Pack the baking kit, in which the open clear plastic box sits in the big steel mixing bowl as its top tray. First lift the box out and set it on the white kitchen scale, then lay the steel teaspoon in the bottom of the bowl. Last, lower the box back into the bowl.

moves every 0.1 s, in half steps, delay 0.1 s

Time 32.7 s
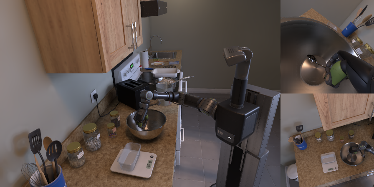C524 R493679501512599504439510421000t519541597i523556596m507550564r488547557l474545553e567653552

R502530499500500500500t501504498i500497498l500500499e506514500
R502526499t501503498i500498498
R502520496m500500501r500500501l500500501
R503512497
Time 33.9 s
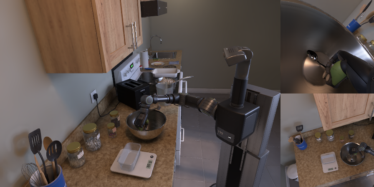C524 R493686501512599504439510421000t518540597i522556596m507550564r488547557l474545553e569655552

Rt501497500i500503501
Rt500497500
Rt500492501i499510501m500500502r500500502l500500501
Rm500500505l500499503
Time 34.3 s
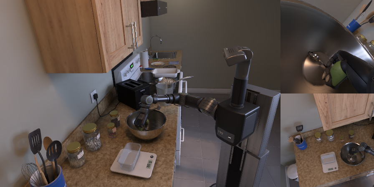C524 R493686501512599504439510421003t519536597i522561597m507550564r488547558l474545553e569655552

Rt500496500l500499503
Rt499500500m500500504r500500502l500499503
R502490499t500499500i499503501m500500503r500499504l500500503
R502476499l500500502
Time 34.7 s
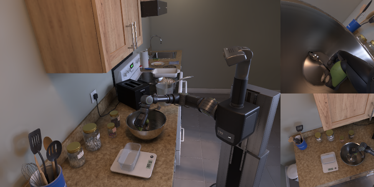C524 R493685501512599504439510421010t518532597i521568597m507549569r488547561l474544557e569655552

R500454497500500503500
R502430496499500508500r500500501
R502410493499500517500
R504398489498500525500
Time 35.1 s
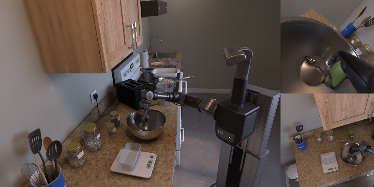C524 R493673501506600503439506421013t519531597i520570598m507549571r488546563l474544558e568654552

R504394486496500532500
R504400486496500535500
R502412487498498534500
R502434490498498525500
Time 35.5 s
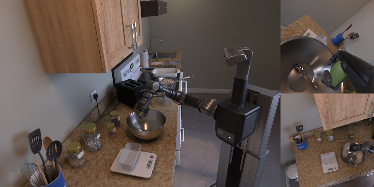C524 R493652498482598501439490421013t519531597i520570598m507549571r488546563l474544558e568654552

R502460493497500515500
hold
R500496497
hold
